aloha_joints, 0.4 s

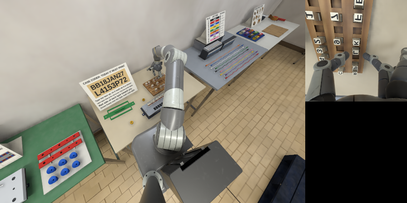R joints 40 67 26 59 -47 70 -41, 697 -327 73, 0 1 -100, 99 12 0, 39, tips 0 -32 176, 30 124 157, 0 30 178, -30 125 157. Torso joints 897. Base. Camera 1 122 872, 46 -26 -85, -50 -87 0
[0.694, 1.171, 0.449, 1.027, -0.813, 1.221, -0.712, 0.26, 0.000, -0.032, 0.176, 0.030, 0.124, 0.157, 0.000, 0.030, 0.178, -0.030, 0.125, 0.157, 0.897, 0.000, 0.000, 0.000]

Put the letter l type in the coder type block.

[0.692, 1.175, 0.447, 1.033, -0.812, 1.198, -0.699, 0.26, 0.000, -0.032, 0.176, 0.030, 0.124, 0.157, 0.000, 0.030, 0.178, -0.030, 0.125, 0.156, 0.897, 0.000, 0.000, 0.000]
